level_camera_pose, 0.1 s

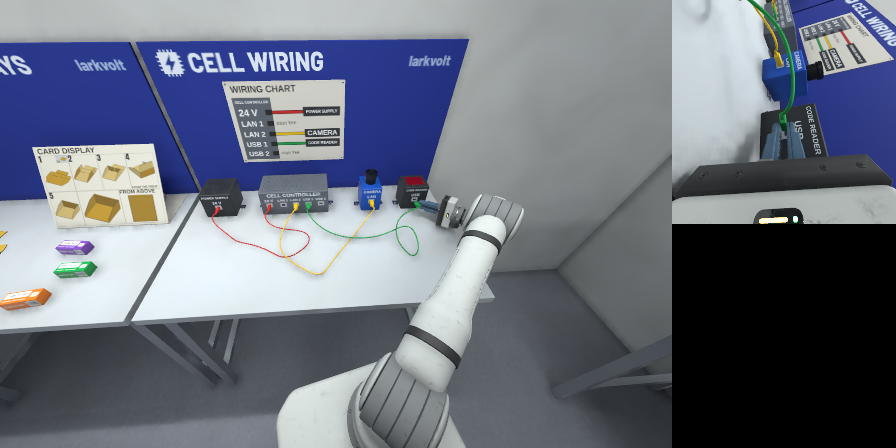R 342 599 763, -80 9 59, 1 -99 17, 8. Base. Head -16 43. Camera 654, 0 68 73, 100 0 0
R586650441420509559501401517008 B500500500 E500500

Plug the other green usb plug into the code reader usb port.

R585650443420509559501401517000
